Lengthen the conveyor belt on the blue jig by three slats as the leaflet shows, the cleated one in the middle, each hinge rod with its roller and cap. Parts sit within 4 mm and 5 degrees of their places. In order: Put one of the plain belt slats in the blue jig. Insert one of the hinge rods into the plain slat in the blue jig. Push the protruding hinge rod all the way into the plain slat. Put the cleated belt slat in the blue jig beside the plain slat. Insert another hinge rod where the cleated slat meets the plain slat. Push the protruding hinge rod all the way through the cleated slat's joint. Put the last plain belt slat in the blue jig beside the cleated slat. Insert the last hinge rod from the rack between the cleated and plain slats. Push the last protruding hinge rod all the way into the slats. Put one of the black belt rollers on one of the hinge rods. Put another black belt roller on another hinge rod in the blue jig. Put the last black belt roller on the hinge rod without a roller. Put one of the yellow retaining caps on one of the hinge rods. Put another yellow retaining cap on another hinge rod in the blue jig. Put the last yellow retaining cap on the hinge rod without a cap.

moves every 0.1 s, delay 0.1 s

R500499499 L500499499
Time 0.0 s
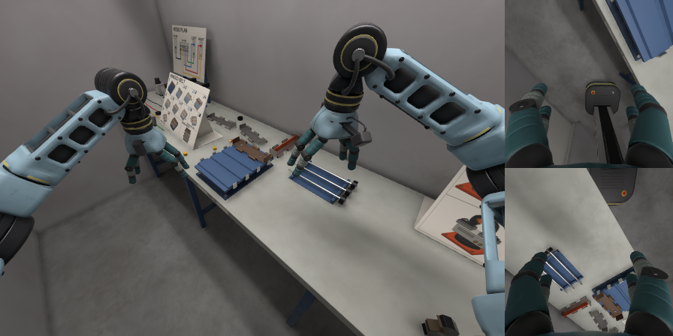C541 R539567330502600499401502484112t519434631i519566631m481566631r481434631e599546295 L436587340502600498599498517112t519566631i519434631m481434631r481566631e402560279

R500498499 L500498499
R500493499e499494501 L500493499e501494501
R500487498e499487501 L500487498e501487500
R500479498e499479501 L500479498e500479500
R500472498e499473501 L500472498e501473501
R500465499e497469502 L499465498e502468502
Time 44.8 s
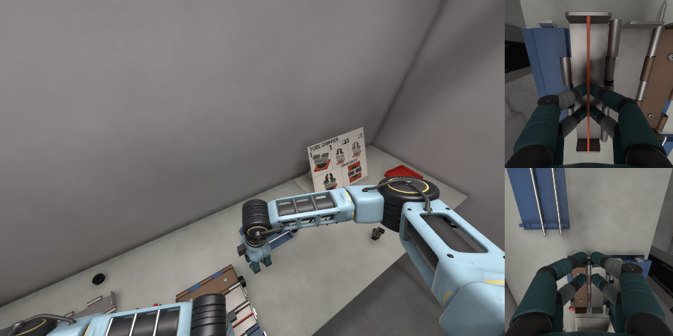C541 R502646308500600502549502413004t519490631i519510631m481510631r481490631e576574305 L480670269501600504452497587000t519505630i519493631m481493630r481506630e404606252

L500504502
L500505502i500532477r500472481
L500505502
L500506501
L500506500
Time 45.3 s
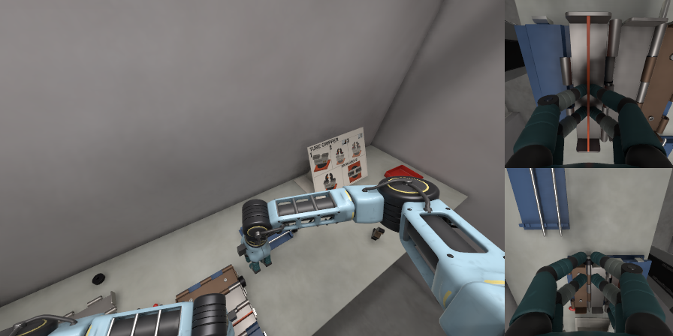C541 R502646308500600502549502413004t519490631i519510631m481510631r481490631e576574305 L480673270501600504451497587000t519506630i519493631m481493630r481506630e404607252

L500506500
L500506500
L500505499
L500504499
L500503499
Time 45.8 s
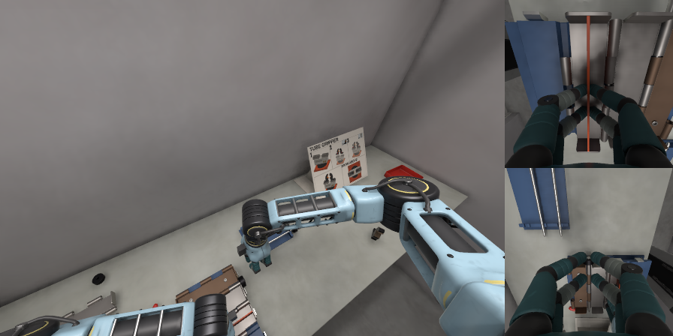C541 R502646308500600502549502413004t519490631i519510631m481510631r481490631e576574305 L480676270501600504451497587000t519506630i519493631m481493630r481506630e405607251

hold
L500501499500500500500
L500498499
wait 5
L500500499t500485492i500525484m500524485r500478487
L500499499t500495498i500509496m500509496r500492497
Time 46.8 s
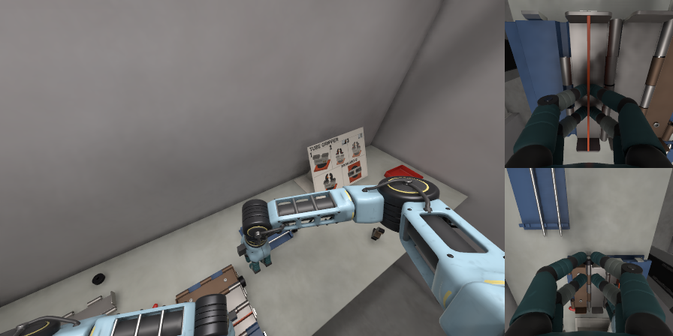C541 R502646308500600502549502413004t519490631i519510631m481510631r481490631e576574305 L480676270501600504451497587000t519506631i519492631m481492631r481507631e405607251

Lt500501500i500499500m500499500r500501500
L500497499t500503500i500497500m500497500r500503500
L500492499t500505500i500495500m500495500r500505500
L500486498t500507500i500494500m500493500r500507500
L500481498m500495500
L500480498r500503500
L501485498i500499500
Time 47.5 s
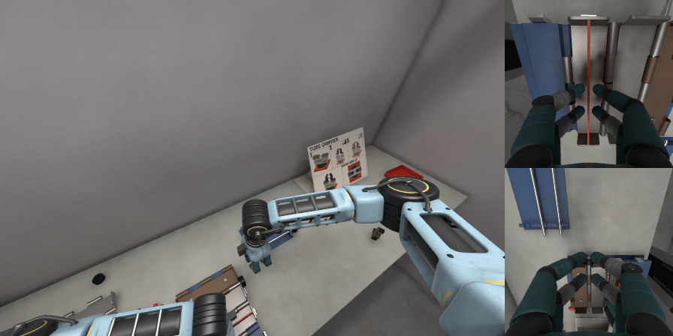C541 R502646308500600502549502413004t519490631i519510631m481510631r481490631e576574305 L479672270501600504451497587013t519514631i519485631m481485631r481514631e404606252

L500491499
hold
hold
hold
R508505509t500495500i500505500m500505500r500495500 L501490499
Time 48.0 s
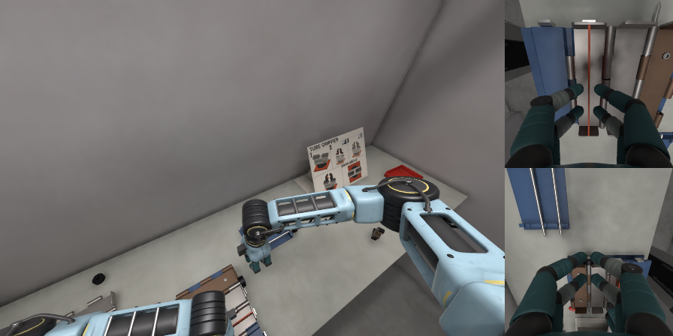C541 R502646308500600502549502413004t519490631i519510631m481510631r481490631e576574305 L479669270501600504451497587014t519515631i519485631m481485631r481514631e404606252

R517513520 L501481499
R529524537t500496500 L501477499
R539533550 L501479499
R546538560i500501500
R549541565 L500493500
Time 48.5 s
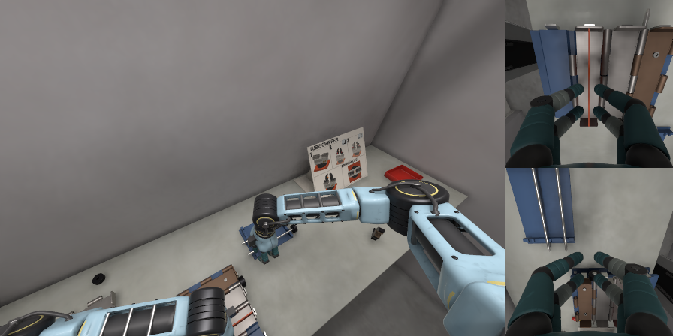C541 R511655322500600502549501413014t519485631i519515631m481515631r481485631e581576303 L480662270501600504451497587014t519515631i519485631m481485631r481514631e403605254

R550542568 L500497499
R549541567
R544541559
R537538548
R525532531
